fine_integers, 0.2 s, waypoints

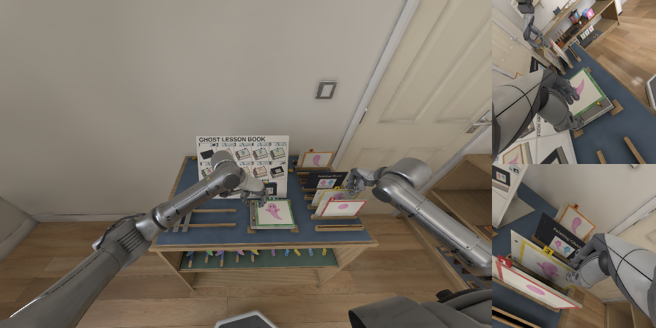R 475 -538 929, 0 0 -100, 98 -18 0, 0, tips 17 41 134, 25 56 136, 6 57 135, -12 57 131. L 518 -129 900, 6 1 -100, 20 98 2, 36, tips 14 -24 134, 26 -76 135, 7 -77 136, -11 -43 71. Base. Head -12 41. Camera 137 -20 1464, 73 -15 -66, -20 -98 0
47543,-53760,92894,-24169,-20061,-25,0,1694,4088,13420,2515,5637,13557,587,5704,13489,-1169,5667,13136,51773,-12949,90032,3055,30672,294,3599,1423,-2438,13443,2609,-7642,13532,721,-7673,13553,-1075,-4346,7086,0,0,0,-2052,7238

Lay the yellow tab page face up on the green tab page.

47563,-53732,93912,-24192,-20037,-21,0,1899,6559,12405,2180,4262,12938,558,5139,13194,-1147,5239,12965,51797,-12619,90427,3393,29903,544,3614,1475,-2462,13466,2606,-7649,13530,719,-7681,13549,-1073,-4329,7082,-5,0,4,-2053,7238
